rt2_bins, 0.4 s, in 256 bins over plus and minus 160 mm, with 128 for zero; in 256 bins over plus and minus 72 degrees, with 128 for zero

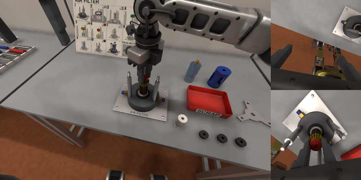R 416 0 142, -1 0 -100, 79 -61 -1, 27. L 331 229 314, 0 0 -100, 0 -100 0, 110. Base. Head 5 50. Camera 117 7 423, 64 6 -77, 9 -100 0

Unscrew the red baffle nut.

0 128 127 128 128 128 128 157 128 128 128 128 128 128 0 128 128 128 128 128
